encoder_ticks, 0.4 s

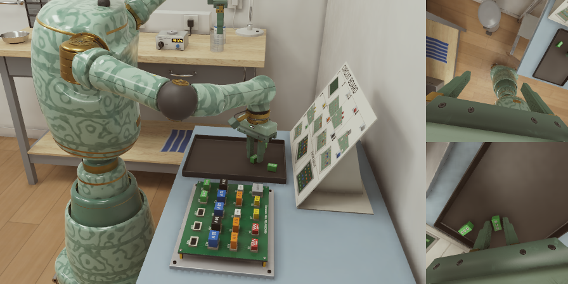R joints 91 35 -95 85 -125 96 153, 546 -197 28, 0 0 -100, -75 66 0, 26. L joints 135 46 -98 107 163 -124 105, 428 211 317, 0 0 -100, 0 -100 0, 110. Torso joints 297. Base. Camera 461 -1265 654, -3 88 -48, 100 4 0
3089,2449,965,3020,631,3142,3794,26,3582,2570,931,3261,3897,633,3243,110,297,0,0,2048

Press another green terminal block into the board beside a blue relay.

3097,2457,964,3029,634,3148,3785,0,3582,2570,931,3262,3897,633,3243,110,297,0,0,2048
